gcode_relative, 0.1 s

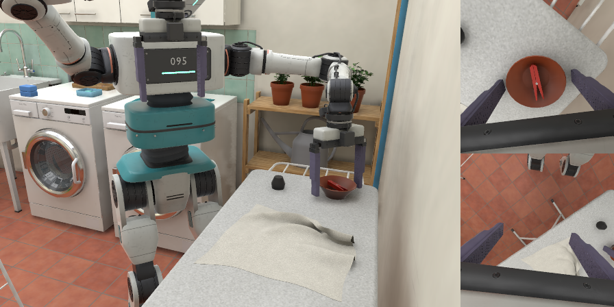R 363 -83 1166, 0 0 -100, 0 100 0, 128. L 493 327 905, 12 0 -99, 5 100 1, 128. Camera 1225 -338 1345, -85 40 -35, 42 91 1

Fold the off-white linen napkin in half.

T2 G91 G1 X0.0 Y0.1 Z10.8
